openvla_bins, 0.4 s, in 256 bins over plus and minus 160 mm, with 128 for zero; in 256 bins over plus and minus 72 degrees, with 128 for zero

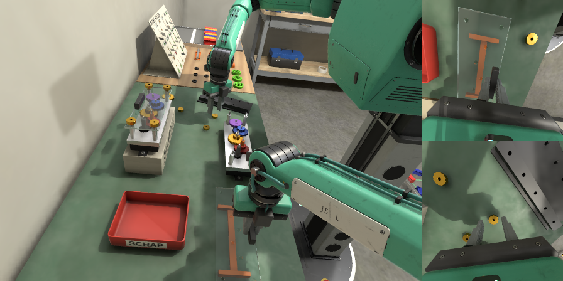R 16 -128 992, -10 78 62, 76 -34 56, 41. L 92 203 561, -10 78 62, 99 9 5, 13. Base. Camera 552, 10 -78 -62

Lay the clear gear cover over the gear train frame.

128 128 128 128 128 128 95 129 103 118 127 136 135 1 128 128 128
